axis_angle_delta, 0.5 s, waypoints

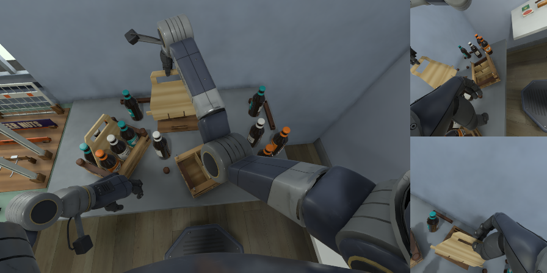R 640 68 374, 0 17 -98, 100 0 0, 1, tips 14 36 124, 23 51 126, 5 53 124, -10 43 56, -22 42 51. L 248 204 251, -1 0 -100, -58 81 0, 41, tips 15 -19 124, 24 -75 125, 6 -74 125, -10 -40 66, -21 -39 59. Base. Head -6 60. Camera 96 -4 852, 50 -5 -87, -10 -99 0

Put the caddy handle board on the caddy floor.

right position: -7.6 -10.1 0.0; rotation: -0.02 -0.03 1.00 7.4; gripper: 0.0; thumb: 0.3 1.3 -0.5; index: -0.2 -0.8 -0.3; middle: 0.0 -0.5 -0.3; ring: 0.0 0.0 0.0; little: 0.0 0.0 0.0
left position: 0.2 0.0 0.0; rotation: -0.04 0.91 -0.41 0.1; gripper: 4.1; thumb: 0.0 0.0 0.0; index: 0.0 -0.1 0.0; middle: 0.0 0.0 0.0; ring: 0.0 0.0 0.0; little: 0.0 0.0 0.0
base: 0.0 0.0 0.0
head: -0.1 0.0
